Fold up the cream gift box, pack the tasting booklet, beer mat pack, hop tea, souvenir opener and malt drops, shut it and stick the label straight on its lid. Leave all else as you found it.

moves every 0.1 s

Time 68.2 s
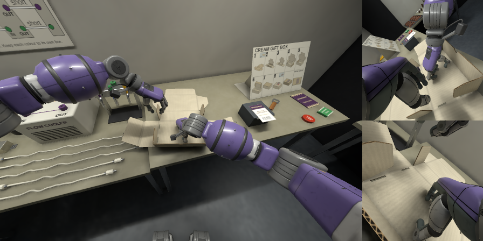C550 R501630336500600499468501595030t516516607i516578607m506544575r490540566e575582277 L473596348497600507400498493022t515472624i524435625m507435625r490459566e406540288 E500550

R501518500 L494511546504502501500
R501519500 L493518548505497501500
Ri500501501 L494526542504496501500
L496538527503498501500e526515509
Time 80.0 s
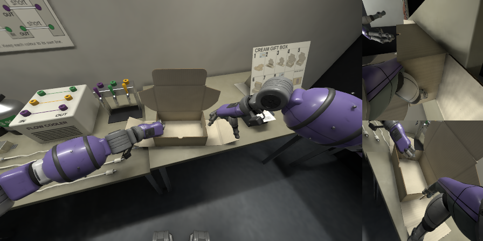C550 R544600323510599491427514567096t515488623i524606624m506606626r490540566e612554264 L471620344495553585400499495000t513461624i524450624m507449625r490457556e395572256 E500550

Rt503516502
Rt503525504r500496502
Rt503530504r500497503
Rt501520503r500497504
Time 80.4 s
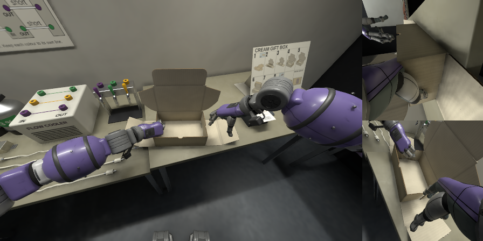C550 R544600323510599491427514567073t519518628i521606624m504606626r490534570e612554264 L471620344495553585400499495000t513461624i524450624m507449625r490457556e395572256 E500550

Rt501516500r501498504
Rt501514498r501498504
Rr500498505
Rt501509497r500498504
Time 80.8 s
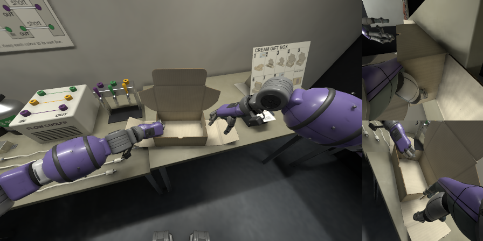C550 R544600323510599491427514567057t520534626i521606624m504606626r491531576e612554264 L471620344495553585400499495000t513461624i524450624m507449625r490457556e395572256 E500550

hold
Rt501503499
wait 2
R519494504501499503500
R538489507503499507500
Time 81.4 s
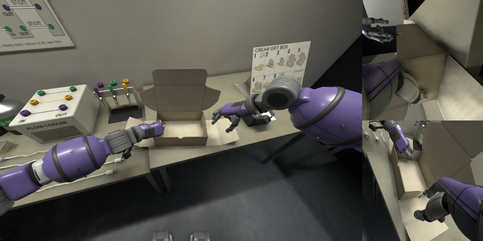C550 R549598324508599492426511567053t521538625i521606624m504606626r491530578e614553262 L471620344495553585400499495000t513461624i524450624m507449625r490457556e395572256 E500550

R547493508504500509500
R549500508504500510500
R546507507503500511500
R546511507504501511500
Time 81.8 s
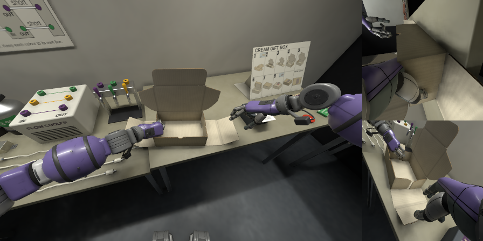C550 R569599328491600498426495567053t521538625i521606624m504606626r491530578e622546249 L471620344495553585400499495000t513461624i524450624m507449625r490457556e395572256 E500550

R546517507505501511500
R541523506505501511500
R534532505504501510500
R523535503503501508500e496516501
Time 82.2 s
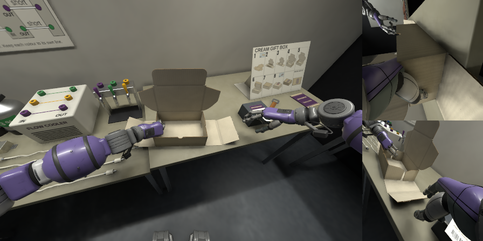C550 R585610330475597505429479567053t521538625i521606624m504606626r491530578e623548243 L471620344495553585400499495000t513461624i524450624m507449625r490457556e395572256 E500550

R511525502502500505500
hold
hold
hold
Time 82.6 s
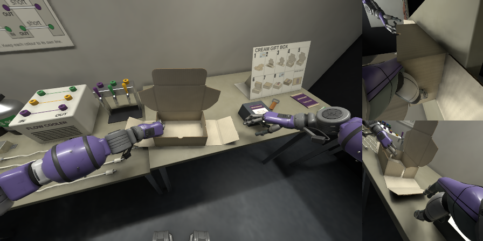C550 R587613330473596506430476567053t521538625i521606624m504606626r491530578e622551244 L471620344495553585400499495000t513461624i524450624m507449625r490457556e395572256 E500550

R496515501
R492529500
R490529500
R491520501
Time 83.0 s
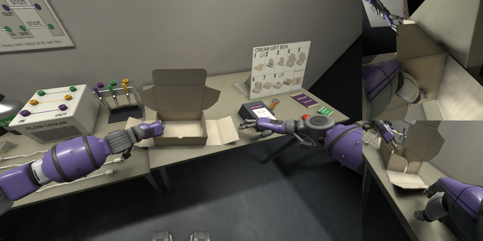C550 R584623330473596506430476567053t521538625i521606624m504606626r491530578e620556245 L471620344495553585400499495000t513461624i524450624m507449625r490457556e395572256 E500550

R489511501501499501500
R487504501502498502500
R487499502504497505500
R488497503506496507500
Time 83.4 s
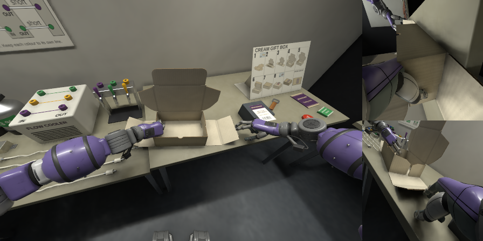C550 R579624330467594509429469563053t521538625i521606624m504606626r491530578e618559245 L471620344495553585400499495000t513461624i524450624m507449625r490457556e395572256 E500550

R488496503506496508500
R488496503506495507500i501500500
R484500504506492503500i501501500
R481505506506490498500e492508511
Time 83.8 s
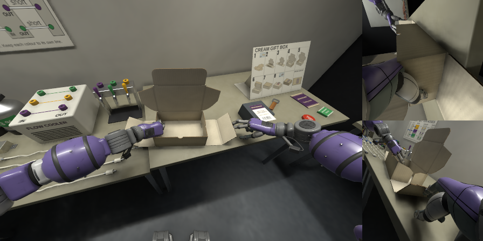C550 R572623332460590514426458553053t521538625i521605624m504606626r491530578e616564246 L471620344495553585400499495000t513461624i524450624m507450625r490457556e395572256 E500550

R481507506505490495500i501502500e493505513
R482506505505491494500i501503499
R484500504506492499500i501505498
R486492505508493505500i501505499
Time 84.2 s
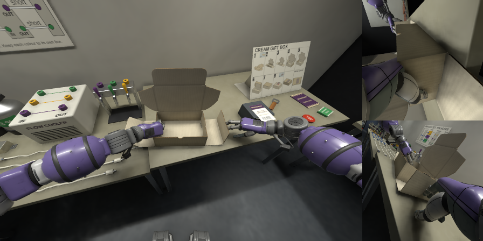C550 R565624334461590518418457538052t521538625i521604625m504606626r491530578e613567251 L470620344495553585400499495000t513461624i524450624m507450625r490457556e395572256 E500550

R485487505509493507500i502506498 L498510500502500501500
R482485505509492507500i502508497 L498508501503500501500
R479486506509490507500i502508498 L498506501503500501500
R478489507510489508500 L498505502504500500500
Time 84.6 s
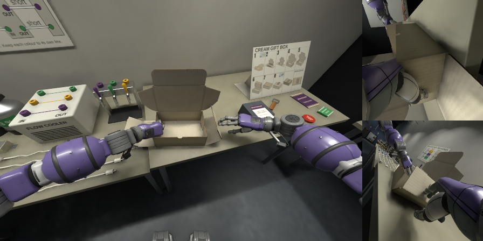C550 R558617336448582524420443520054t521538625i521608623m504606626r491530578e609571253 L470619344495552586400499495000t514461624i524450624m507449625r490457556e395573256 E500550

R481493507509491508500i502501500
R484496505507492507500i501492503
R487498505506493506500i501492503 L499504502503500501500
R486498504506494506500i501492503
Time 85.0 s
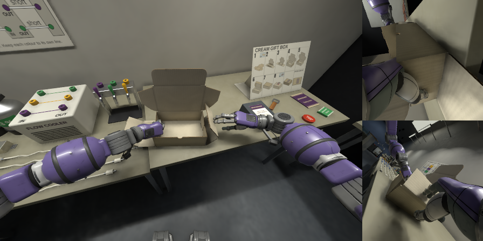C550 R551614338436572527426433504052t521538625i521604625m504606626r491530578e603576258 L470619344495551586400499494000t514461624i524450624m507449625r490457556e395573255 E500550

R482495502508498508500i500492503e492508501
R478491501509504509500i500492502 L499505501
R476491499509508505500i499497501 L499506501502500501500
R474492498509509500500i499503499e497515476 L499509500501500501500
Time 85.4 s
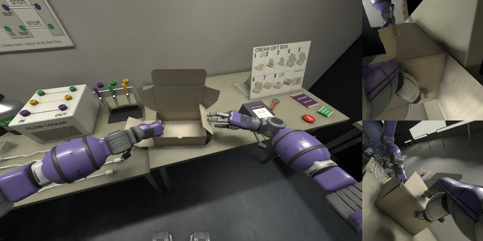C550 R541610339432562540432426499049t521538625i521597627m504606626r491530578e601580255 L470619344495552585400498494000t514461624i524450624m507450625r490457556e395573255 E500550

R475495498506506494500i499508498 L499510500500500500500
R476499499502502490500i500514495 L499512499499500500500
R481503501499499487500
R487506501497497485500i503514494
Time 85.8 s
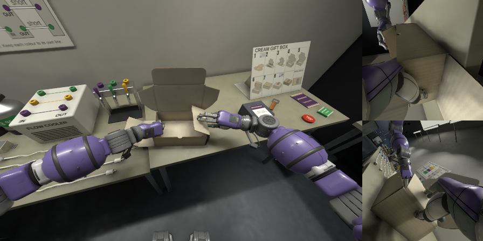C550 R532610339443570543422438499056t521538625i520611622m504606626r491530578e601580253 L470620344495553585400499495000t513461624i524450624m507450625r490457556e395572256 E500550

R493506501496496484500i505509496
R496505501495497482500t499503498i505502499
R496504502496498482500t498502498i502494503m501500500
R496504501497498482500t498501498i498491504m502499499e506479517
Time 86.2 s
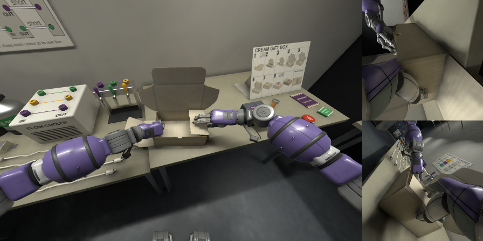C550 R531612339462585537409459498056t519539624i524613621m504607625r491530578e605573259 L470620344495553585400499495000t513461624i524450624m507450625r490457556e395572256 E500550

R496505501497499482500t498503497i496492503m502498499e504480517
R497506502498499483500t499506497i495490504m502497500
R497506502499500483500t500510495i495491503m500499501
R496506502499500484500
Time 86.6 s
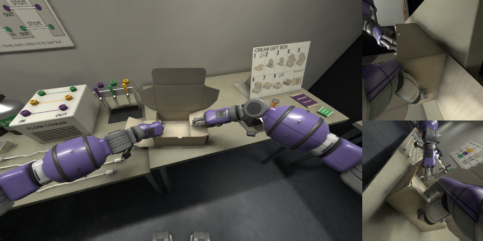C550 R531614338484592535401484498048t517544620i519607624m505605625r491530578e605566266 L470620344495553585400499495000t513461624i524450624m507450625r490457556e395572256 E500550

R497507502499500488500t499499503i502497501m498502500
R497507502499500492500t500498504i505497501
Ri507496502
R499503501i507492503
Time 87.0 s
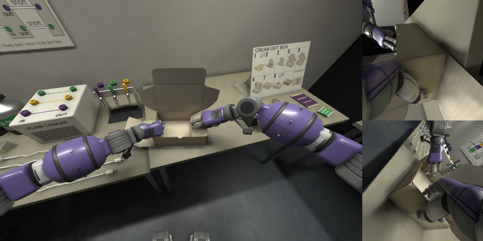C550 R530616339493594534400493498049t516541624i523605625m503607625r491530578e604565269 L471620344495553585400499495000t513461624i524450624m507450625r490457556e395572256 E500550

Ri504492503
Ri500492502
hold
hold
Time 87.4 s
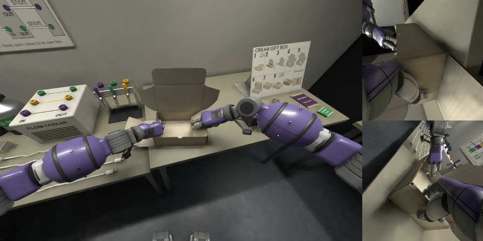C550 R530616339493594534400493498048t516541624i524601626m503607625r491530578e603565269 L471620344495553585400499495000t513461624i524450624m507450625r490457556e395572256 E500550

Ri497502499m501496500
Ri497494501m500482501
Ri498483503m500482501r500501500
Rt500501500i499483503m500483500
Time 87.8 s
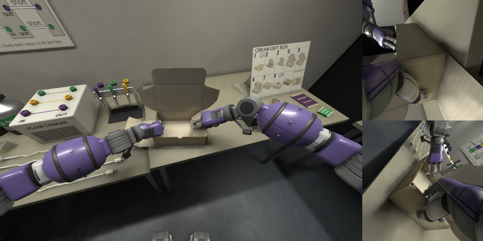C550 R530616339493594534400493498037t516541624i522595627m504590626r491531577e603565269 L471620344495553585400499495000t513461624i524450624m507450625r490457556e395572256 E500550

Rt500502499i500490501m500483498r500501501
Rt500504498i500496500m500484498
Ri500499500m500485498r500500502
Rt501501500i499494500m501486498r500499502
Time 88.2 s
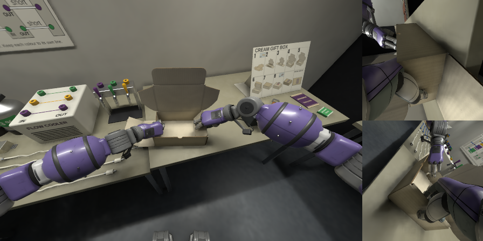C550 R530616339493594534400493498027t516542623i521589627m504578625r491531578e603565269 L471620344495553585400499495000t513461624i524450624m507450625r490457556e395572256 E500550

hold
hold
Rm500494500r500501498
Rm500491500
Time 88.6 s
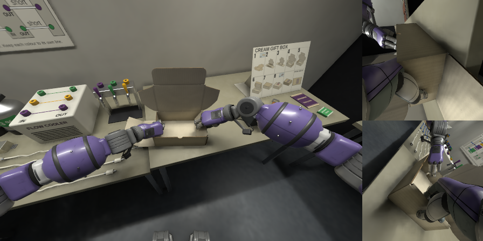C550 R530616339493594534400493498024t516541624i521583627m504576626r491530577e603565269 L471620344495553585400499495000t513461624i524450624m507450625r490457556e395572256 E500550

Rt499497500i503511498m502500500r499509489
R498501501500500501500i503509498r499509489
R496501501i502505498r499507493
R496501501500500502500t499497500i501498499
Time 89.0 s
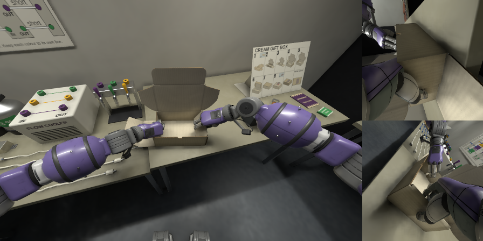C550 R529616339492594534400492498032t515537624i523591625m506576625r490540566e603565269 L470620344495553585400499495000t513461624i524450624m507450625r490457556e395572256 E500550

R498501501500500503500i500495500
R500501501500500503500t500499500i500494500
R501501501500500502500t500498500i500494500
R500501501500500502500i500495500
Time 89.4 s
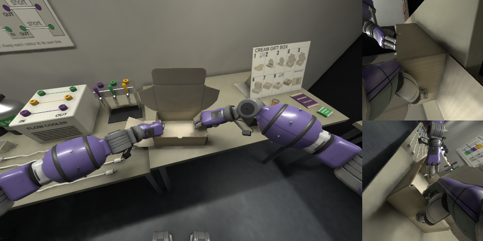C550 R529616339488593535401488498031t515534624i523583625m506577626r490540566e603566268 L470620344495553585400499495000t513461624i524450624m507450625r490457556e395572256 E500550

R500501502500500502500i500495500
R501501501500500502500t500498500i500495500
R502501501500500503500i500495500
R503501501i501500500
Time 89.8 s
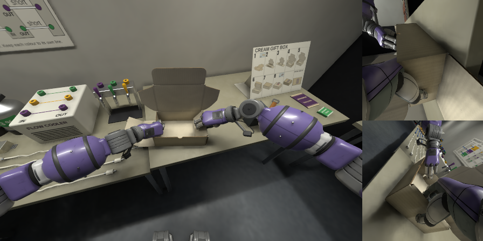C550 R529616339484592535401484498031t515532624i524579625m506577626r490540566e604567267 L471620344495553585400499495000t513461624i524450624m507450625r490457556e395572256 E500550

R503501501500500502500t502515495i500493499m500491498r500500498
R503501501500500503500t504530487i499484498m500483495r500500497
R503502501t505537480i498478496m499478492r500500497
R502501501500500502500t505530483r500500497
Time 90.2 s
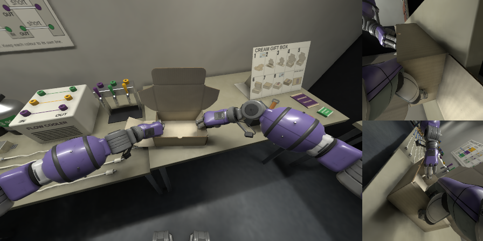C550 R530617339482592535402481498013t515544621i524573625m506572625r490540563e604567266 L470620344495553585400499495000t513461624i524450624m507450625r490457556e395572256 E500550

R502500501500500503500t505529483i498482495m499480492r500500497
Rr500500497
Rt505528484i498482495m499479492r500501497
Rr500501497
hold
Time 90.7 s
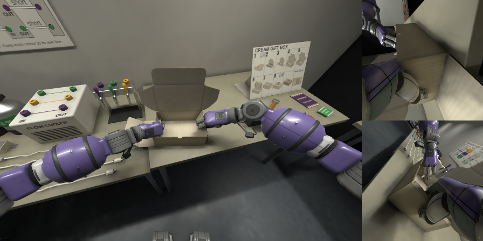C550 R530617339480592535402479497012t515545621i523573625m505572625r490541559e604568265 L470620344495553585400499495000t513461624i524450624m507450625r490457556e395572256 E500550

R500500501500501499500r500501498
R499503501500501496500
R499506502499500493500
R498508501499500488500i498482495r500501499
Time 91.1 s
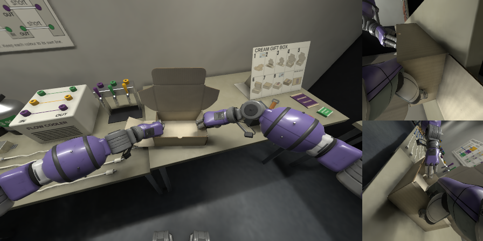C550 R530617339485592535401484498012t515545621i523572625m505571625r490542557e604567267 L470620344495553585400499495000t513461624i524450624m507450625r490457556e395572256 E500550

R497510501499500484500
R497512501499502483500e493494515
R498514501499504484500 L499512499
R498516502499505485500t506529482m501484494
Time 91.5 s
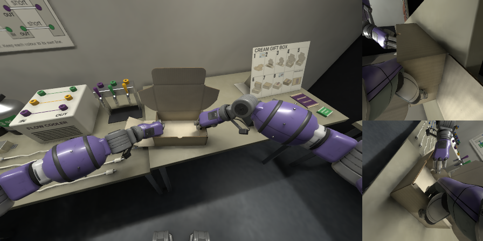C550 R530617339506593536400506500009t514545621i522569624m505568623r490543556e602563273 L470620344495553585400499495000t513461624i524450624m507450625r490457556e395572257 E500550

R499517502499505487500
R499518502499504489500
R500519502498503491500
hold
